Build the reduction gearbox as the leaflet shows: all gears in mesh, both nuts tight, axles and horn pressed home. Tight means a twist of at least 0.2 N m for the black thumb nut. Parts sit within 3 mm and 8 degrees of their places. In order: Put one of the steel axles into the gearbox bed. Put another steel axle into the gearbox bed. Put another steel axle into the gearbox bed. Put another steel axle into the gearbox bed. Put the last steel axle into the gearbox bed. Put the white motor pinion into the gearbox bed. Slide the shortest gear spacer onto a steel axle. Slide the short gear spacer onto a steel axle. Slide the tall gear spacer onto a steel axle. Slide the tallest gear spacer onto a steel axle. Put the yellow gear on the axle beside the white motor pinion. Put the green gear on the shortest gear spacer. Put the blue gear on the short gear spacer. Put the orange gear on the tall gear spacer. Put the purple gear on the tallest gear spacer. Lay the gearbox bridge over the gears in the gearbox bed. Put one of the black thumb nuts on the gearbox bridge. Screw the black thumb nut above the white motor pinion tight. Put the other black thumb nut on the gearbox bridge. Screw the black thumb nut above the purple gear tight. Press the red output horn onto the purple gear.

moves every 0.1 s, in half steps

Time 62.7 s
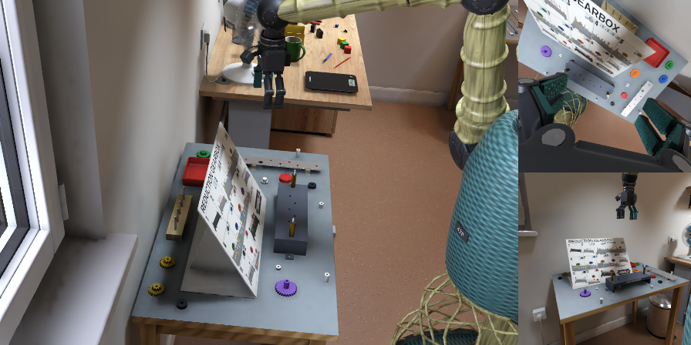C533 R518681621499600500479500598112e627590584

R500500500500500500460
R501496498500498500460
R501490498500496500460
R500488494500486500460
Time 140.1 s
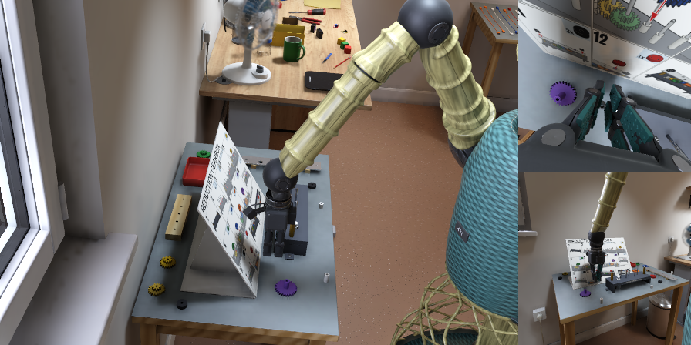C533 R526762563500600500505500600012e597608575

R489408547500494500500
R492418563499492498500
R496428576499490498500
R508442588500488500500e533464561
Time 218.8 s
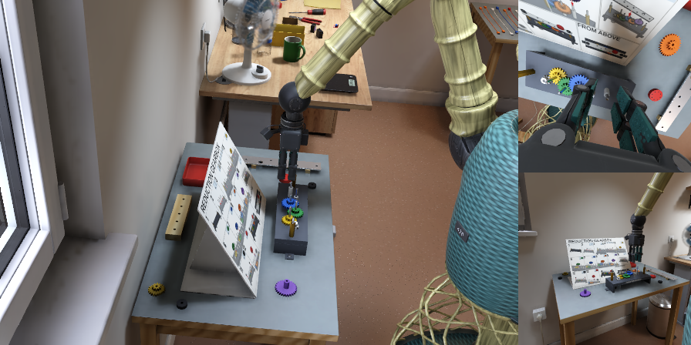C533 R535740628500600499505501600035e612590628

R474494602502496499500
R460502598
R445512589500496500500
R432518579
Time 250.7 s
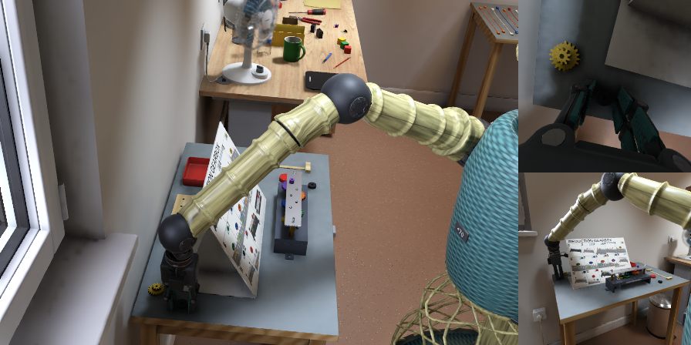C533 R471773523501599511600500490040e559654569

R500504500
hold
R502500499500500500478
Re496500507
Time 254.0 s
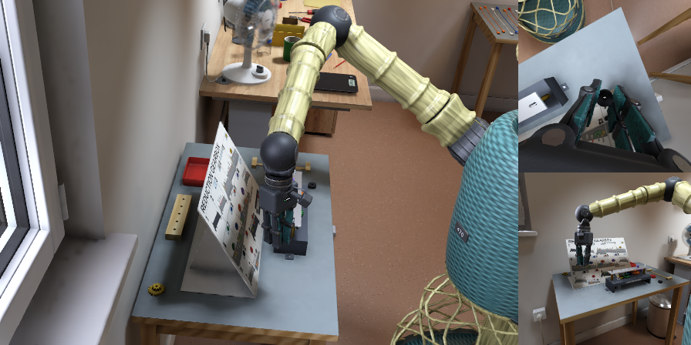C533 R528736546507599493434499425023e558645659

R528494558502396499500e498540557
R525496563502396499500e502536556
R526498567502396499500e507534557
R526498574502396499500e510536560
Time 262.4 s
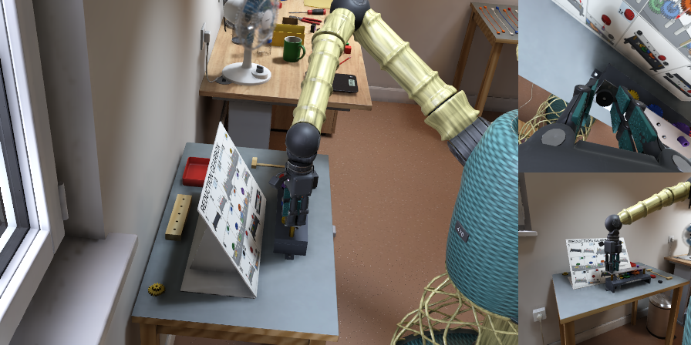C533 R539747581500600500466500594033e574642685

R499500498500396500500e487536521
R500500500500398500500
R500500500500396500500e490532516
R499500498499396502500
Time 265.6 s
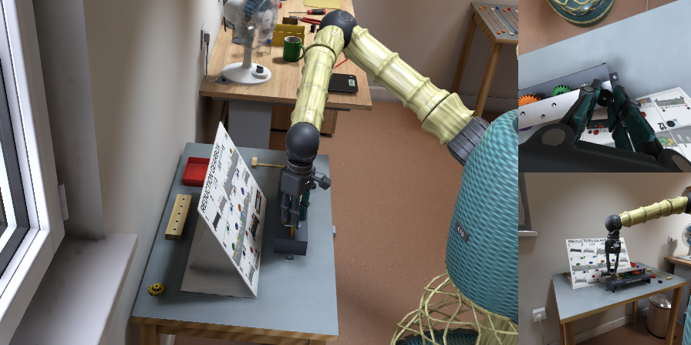C533 R539748581500600500432500427022e569660694

R499498498500604500500
R499498498500604500500e508476491
R499498498499604498500
R499498498499604498500e507474489
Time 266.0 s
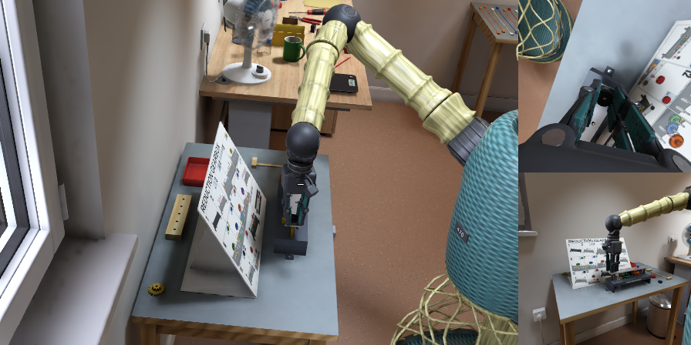C533 R539748581500600499401500488022e571654692

R499498498502604499500e505474488
R499498498502604499500
R499498498499604498500e508470485
R499498498500604500500
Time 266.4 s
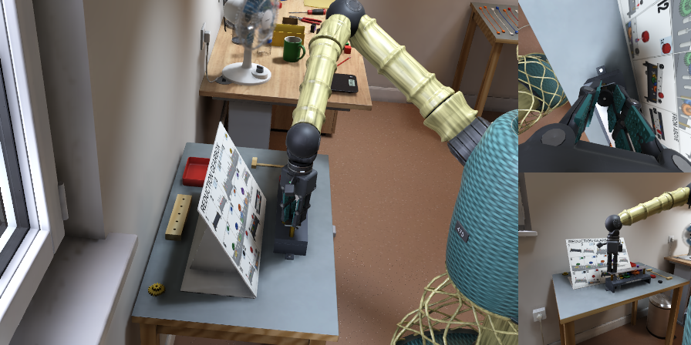C533 R539748581500600500422500562022e572648689

R499498498500602500500e509468483
R499498498499602498500
R499498498499604498500e513466479
R499498498500604500500e513464479
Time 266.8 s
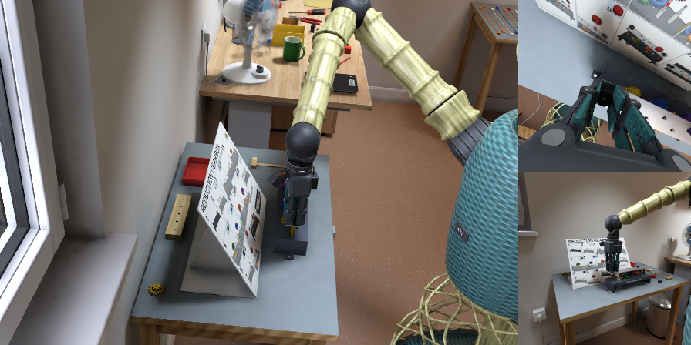C533 R539748581500600500499500600022e575641685

R499498498500604500500
R499500498500606500500e516456470
R499500498502608499500e516458470
R499500498500608500500
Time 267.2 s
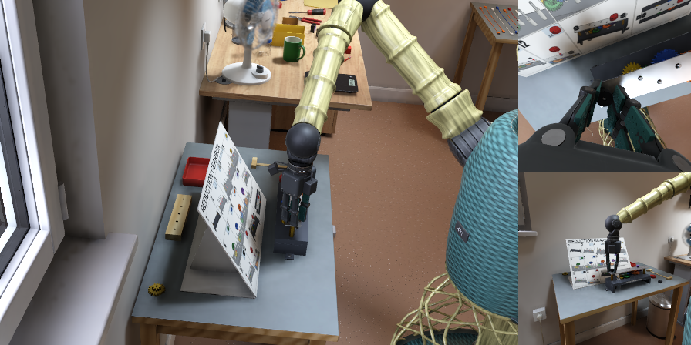C533 R539748581500600500572500569022e578632679

R499500498502608499500e519450459
R499500498502604499500
R499500498500594500500e520454456
R499500498500560500500
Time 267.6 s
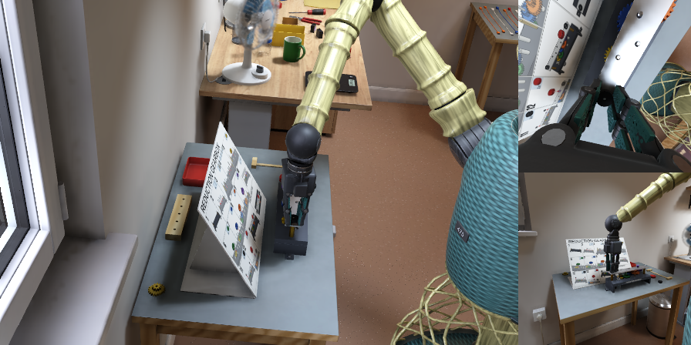C533 R539748581500600500600500503022e582621669

R499500498500522500500
hold
R500500500500500500500
R500500500500500500511
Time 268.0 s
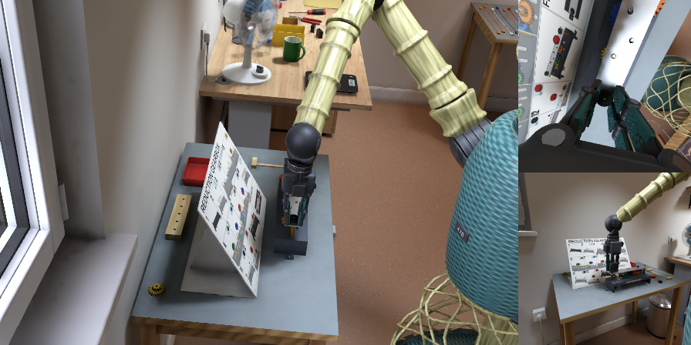C533 R539748581500600500600500498023e583619668

hold
hold
hold
R499498498500496500500
R499498498500468500500
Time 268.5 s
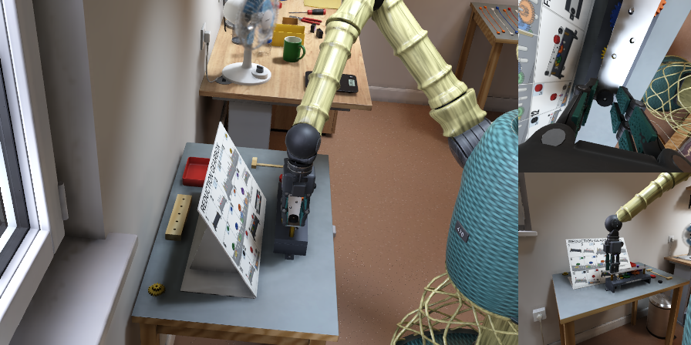C533 R539748581500600500600500499034e583619668

R502500499500432500500e484538536
R501500502500406500500
R501500502500396500500e476552545
R501500498500392500500
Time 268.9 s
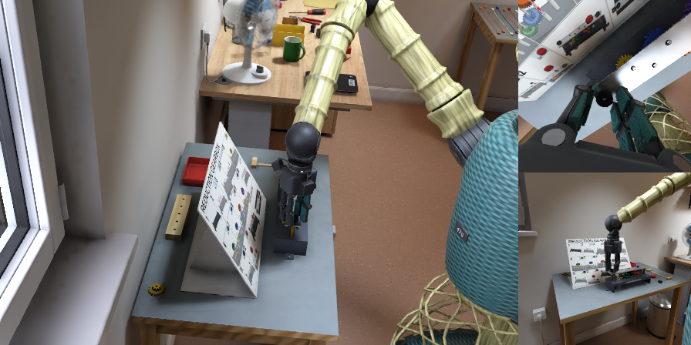C533 R539747581500600500580500560034e579629676

R499500498500392500500e479550535
R500500500500394500500
R500500500500396500500e484546530
R501500498500396500500
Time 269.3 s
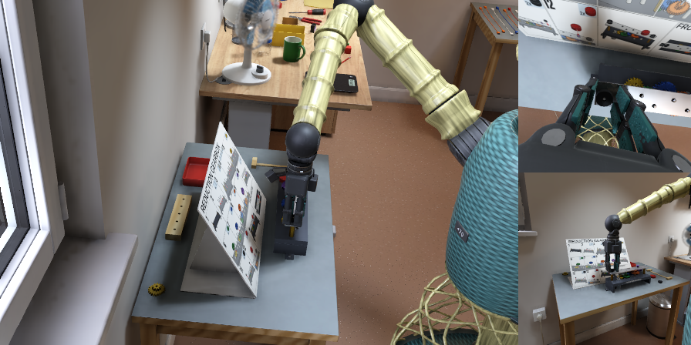C533 R539747581500600500511500599034e575639684

R500500500498396501500e487542525
R500500500498396501500
R500500500500396500500e489534518
R499500498501396502500
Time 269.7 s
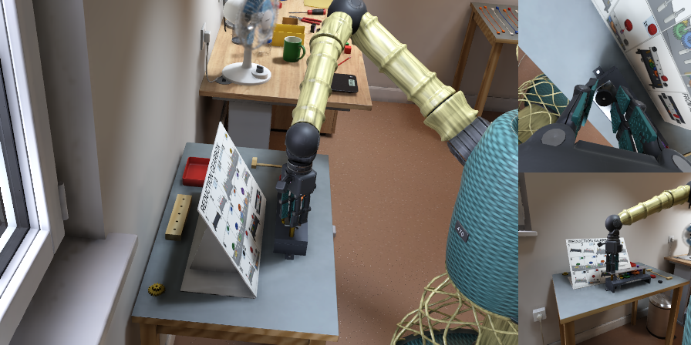C533 R539747581500600500437500577034e573647688

R499500498500398500500e490532516
R502498499500398500500
R500500500500396500500e491530513
R500500500501396502500
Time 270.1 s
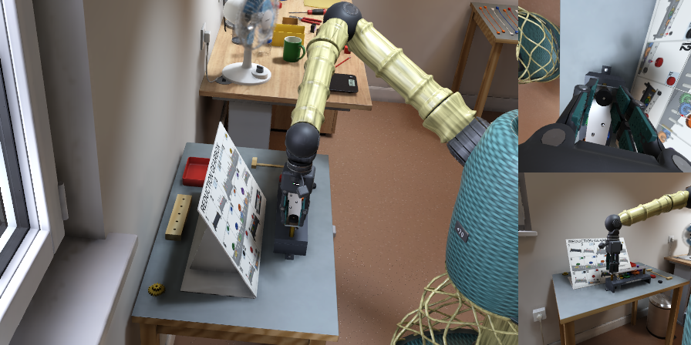C533 R539747581500600500400500509034e571653691

R500500500498396501500e493528512
R502500499500396500500e491530511
R502502499500398500500
R499500498500398500500e494524508
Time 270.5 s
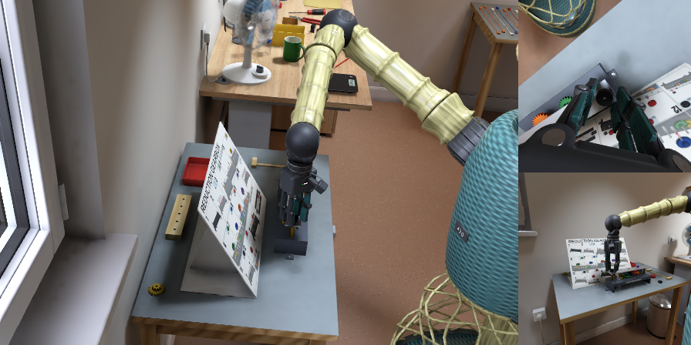C533 R539748581500600500418500443034e569659693

R499498498500396500500
R500500500498396501500e496520507
R500500500499396502500e495524510
R502500499501398502500
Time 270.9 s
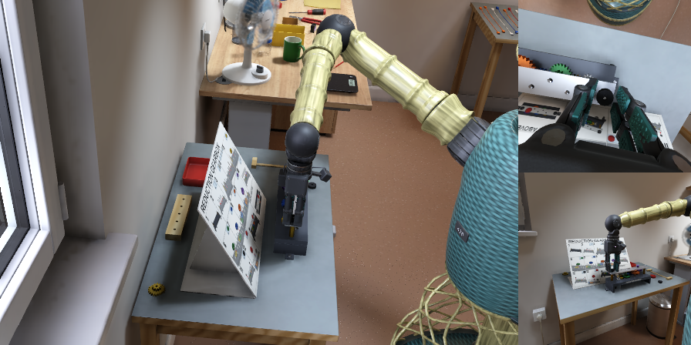C533 R539747581500600500493500400034e568664695

R502500499500402500500e495520504
R499498498500410500500
R500500500500444500500
R500500500500480500500
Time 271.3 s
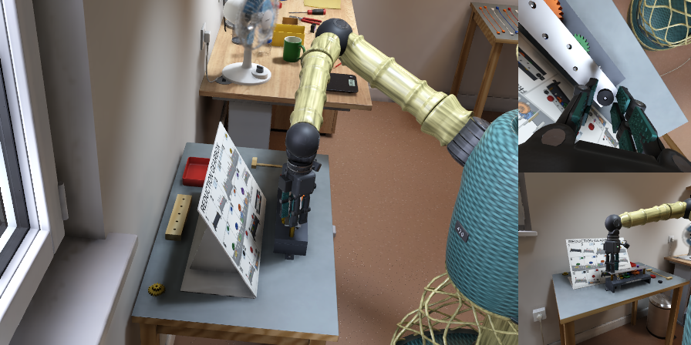C533 R539748581500600500552500415034e567667696

hold
R500500500500500500467
hold
hold
